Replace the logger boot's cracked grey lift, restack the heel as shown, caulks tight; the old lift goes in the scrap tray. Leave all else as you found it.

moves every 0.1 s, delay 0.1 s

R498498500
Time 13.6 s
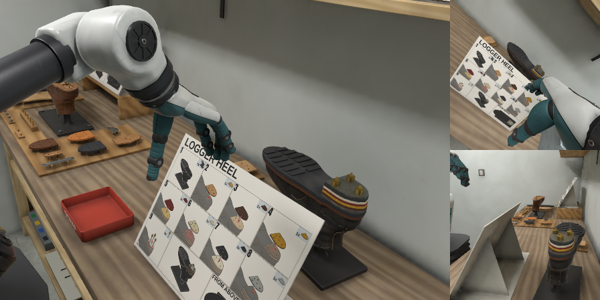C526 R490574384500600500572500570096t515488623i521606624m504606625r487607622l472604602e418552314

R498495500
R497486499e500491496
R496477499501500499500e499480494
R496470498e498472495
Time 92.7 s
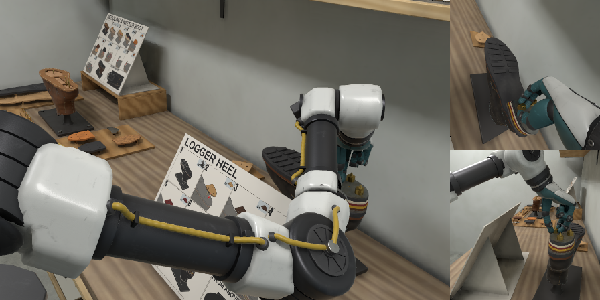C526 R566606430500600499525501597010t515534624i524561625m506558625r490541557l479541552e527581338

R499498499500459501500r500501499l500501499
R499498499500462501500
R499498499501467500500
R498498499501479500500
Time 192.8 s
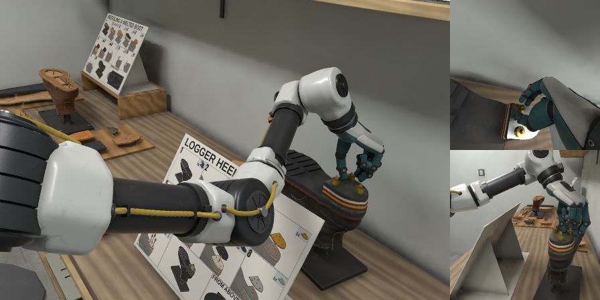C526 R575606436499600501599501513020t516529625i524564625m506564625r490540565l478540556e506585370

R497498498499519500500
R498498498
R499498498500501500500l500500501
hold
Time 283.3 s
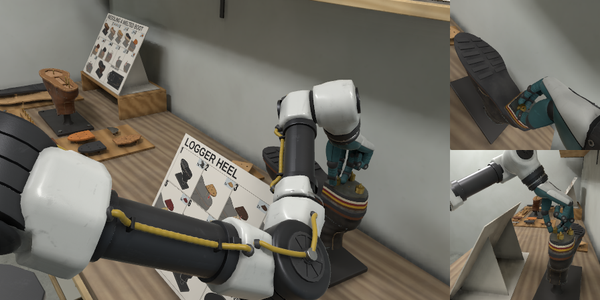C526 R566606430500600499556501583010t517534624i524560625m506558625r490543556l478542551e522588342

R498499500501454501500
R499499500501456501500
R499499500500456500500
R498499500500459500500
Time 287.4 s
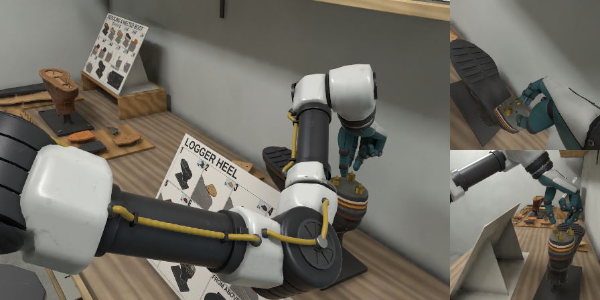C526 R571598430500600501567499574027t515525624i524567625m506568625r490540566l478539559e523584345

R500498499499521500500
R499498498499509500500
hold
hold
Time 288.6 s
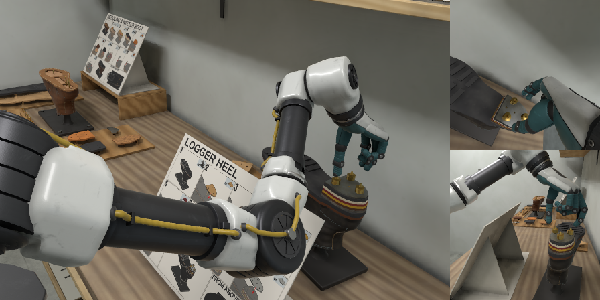C526 R572598430500600500588500548071t515503626i523592627m506588628r489545599l480537580e517587354

Rm499508498r499531503l494547503
Rr500512498l500520494
Rl500509495
hold
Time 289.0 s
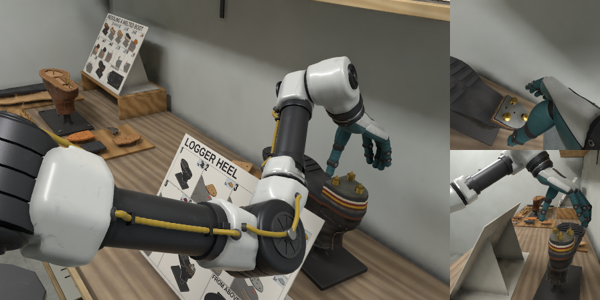C526 R572598430500600500588500548096t515488623i521606624m504606626r488603622l471599605e517587354

hold
hold
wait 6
R499504499t500509502i500496501m500495500r500495500l500496502
R499511498i500495501m500499500r500494500l500499501
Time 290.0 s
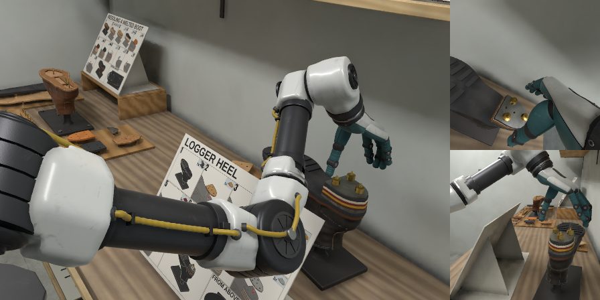C526 R572598430500600500588500548096t515487623i521606624m504606625r488607621l472601604e517587354

R499522498t500520503i500493502m500496500r500494500l500499500
R499530498t500504500i500494500m500495500r500494500l500499500
R498533499m500495500l500499501
R498528499m500495500
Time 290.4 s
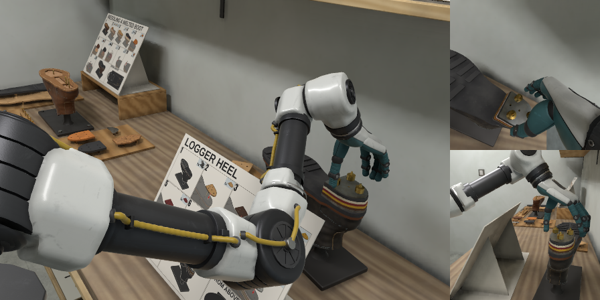C526 R572607430500600500588500548082t516503625i521598626m504601625r488599621l473598605e516590351

R498518499500500499500t500508501i500498501
R498509499t499499500i501500500
R499502499
Ri500501499
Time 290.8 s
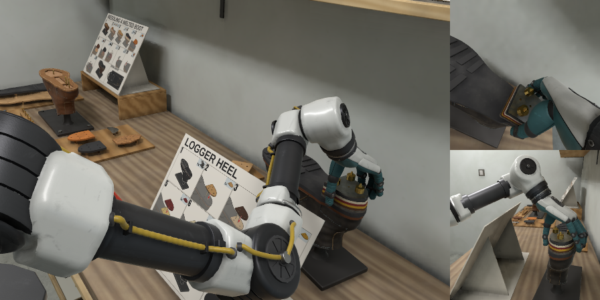C526 R572616430501600500588499548078t515503625i521595626m504597625r488597621l473597606e515594349

hold
hold
R499499500
R498500500
R498500500
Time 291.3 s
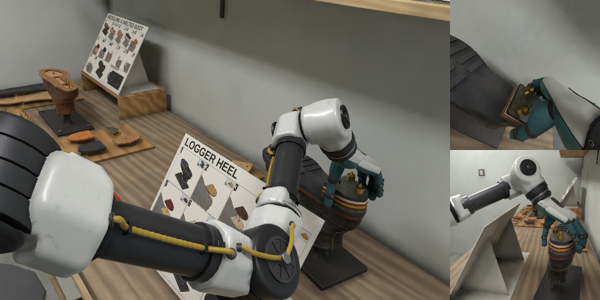C526 R572617430501600500588499548083t515498624i521596625m504596625r488597621l473597606e515594349

hold
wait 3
R498497499
hold
hold
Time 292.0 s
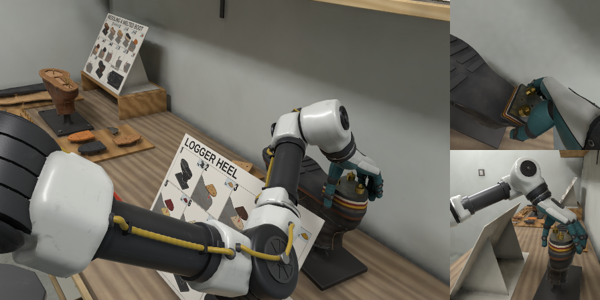C526 R572617430501600500588499548083t515498624i521596625m504596625r488597621l473597606e514594349

hold
Rt500515500i500487501m500487500r500505500l499507496
Rt500520500i500486501
Rt500518500i500486501m500488500r500505500
Rt501520499i500486500m500489500r500504500l501501500
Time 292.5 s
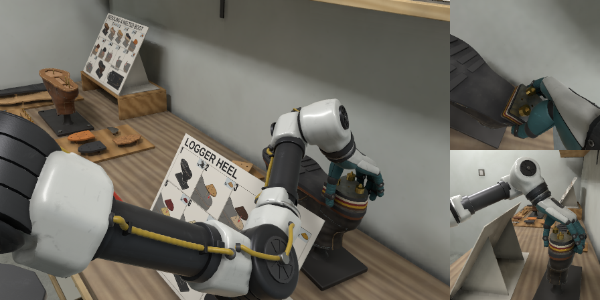C526 R572617430501600500588499548067t515506625i521588626m504588625r488600621l472602603e514594349

R499498499t501525498i500486500m499488499r500504500l501499501
Rt499526498r500504500
Rt498525498l500501500
Rt496526497i500486499
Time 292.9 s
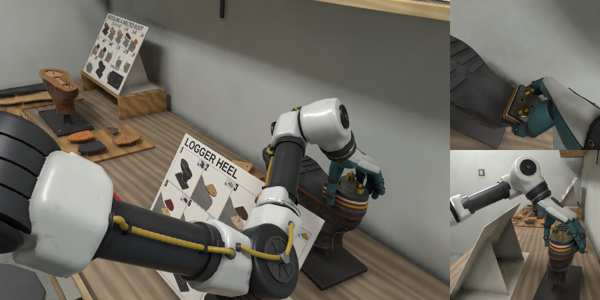C526 R572616430501600500588499548065t515507625i521587626m503587626r488605621l472603603e514594350

Rt498525497
Rt500526498
Rt502526498
Rt505524498
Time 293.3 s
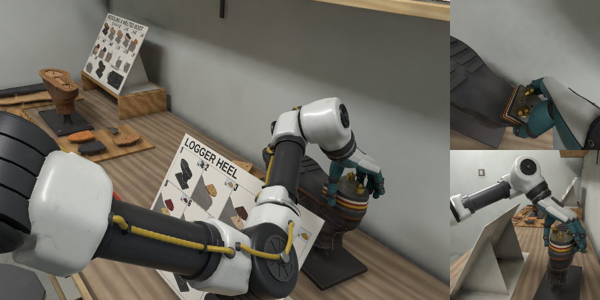C526 R572616430501600500588499548063t512508625i522586626m502586626r487607621l472603603e514594350

hold
Rt506523498
R498501500
R497490500
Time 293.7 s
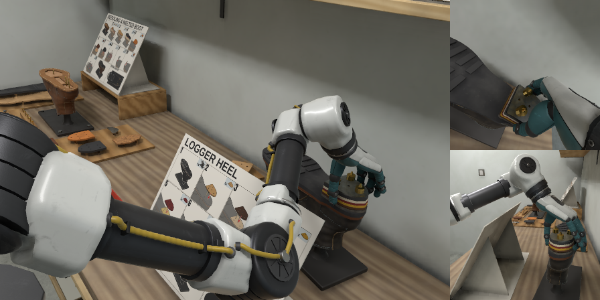C526 R572615430501600500588499548062t513509625i522586626m502585626r487607621l472603603e515593350

R498478500t502522498m501490499
R498465501t500522498
R497459501t499522498
R497460500i500488499
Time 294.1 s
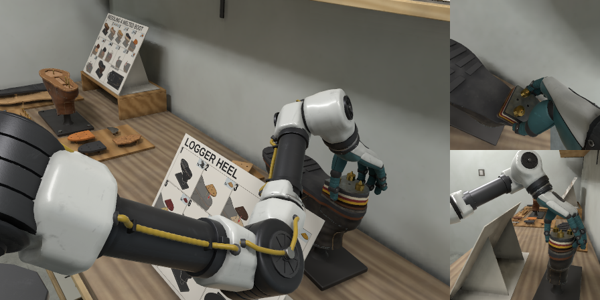C526 R572612429499600498588501548058t514511625i522585626m503583626r488607621l472603603e516592351

R497463500m500490498
R498468498t500522497i500487499
Rt502520497m500492499
Rt502515497i500492499m501489498
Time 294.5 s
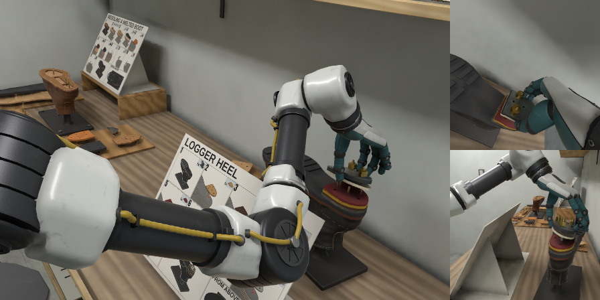C526 R572600430502600501588498548049t512517625i522579626m502582627r488607621l472603603e517589352

R502501501t503515498
R501500500t503510498i500497500m500495499
Rt503505499
hold
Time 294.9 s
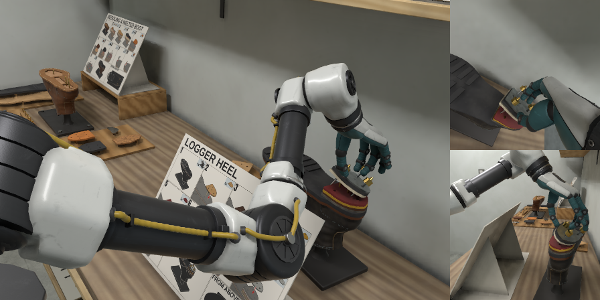C526 R572601430501600500588499548025t515531623i522572625m503572625r488607621l472603603e516588353

Rt502502500
R498496499
R498493499
R498489499
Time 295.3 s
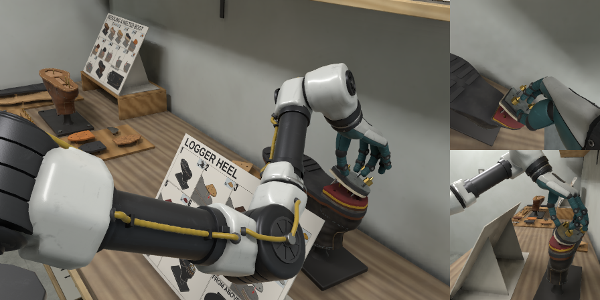C526 R572601430501600500588499548023t517535623i522571625m503573625r488607621l472603603e516588353

R498485498
R498483498
R497484498
R497489499
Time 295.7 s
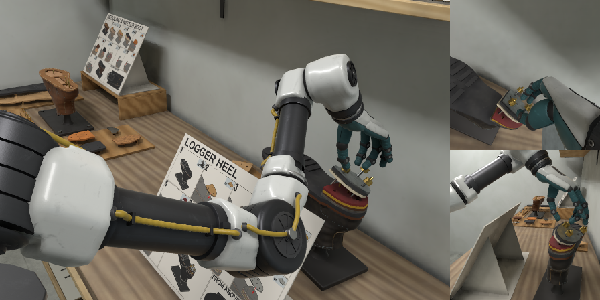C526 R572596430501600500588499548022t518535623i522571625m503573625r488607621l472603603e517587355

R498492499
hold
hold
hold
